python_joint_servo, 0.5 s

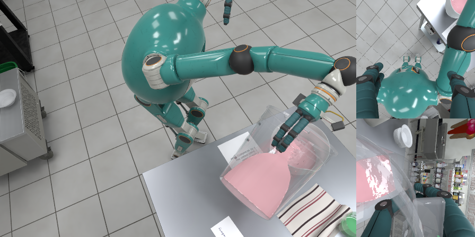R joints 133 16 91 36 26 103 -110, 548 -458 340, -41 -79 -46, -21 -41 89, 0, tips 0 -9 145, 12 4 146, -12 4 146. L joints 169 36 -77 67 -38 115 -7, 302 -45 418, 0 0 -100, 0 -100 0, 126, tips 0 75 145, 12 -74 147, -12 -74 147. Torso joints 405. Camera 500 -824 990, -30 46 -84, 92 37 -12
right.servo_j([2.327, 0.273, 1.588, 0.628, 0.460, 1.802, -1.918])
right.gripper.move(0.000)
right.move_thumb(0.000, -0.009, 0.145)
right.move_index(0.012, 0.004, 0.146)
right.move_middle(-0.012, 0.004, 0.146)
left.servo_j([2.942, 0.625, -1.350, 1.176, -0.662, 2.007, -0.123])
left.gripper.move(0.126)
left.move_thumb(0.000, 0.075, 0.145)
left.move_index(0.012, -0.074, 0.147)
left.move_middle(-0.012, -0.074, 0.147)
torso.move(0.405)

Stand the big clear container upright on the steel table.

right.servo_j([2.335, 0.272, 1.592, 0.641, 0.464, 1.798, -1.922])
right.move_thumb(0.000, 0.018, 0.128)
right.move_index(0.012, -0.001, 0.144)
right.move_middle(-0.012, -0.002, 0.143)
left.servo_j([2.942, 0.628, -1.349, 1.182, -0.661, 2.006, -0.120])
